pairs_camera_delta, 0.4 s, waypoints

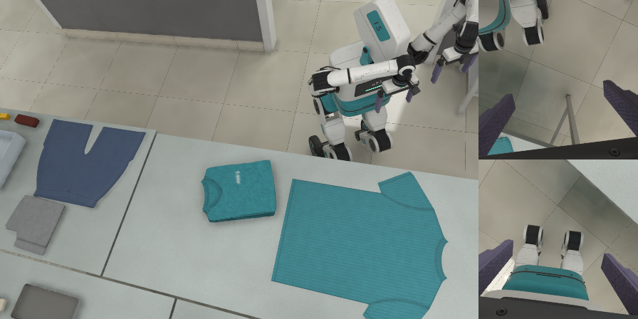R 661 -238 1634, 18 43 88, -95 32 3, 128. L 903 -364 1632, 18 44 88, 95 -32 -3, 128. Base. Camera 2540, -18 -44 -88

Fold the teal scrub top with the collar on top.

R: position x=+0 y=+0 z=+0 rotation rx=-0.1 ry=-0.1 rz=+0.0 | L: position x=+0 y=+0 z=+0 rotation rx=-0.1 ry=+0.0 rz=+0.0 | base forward=+0 left=+0 turn_left=-12.9
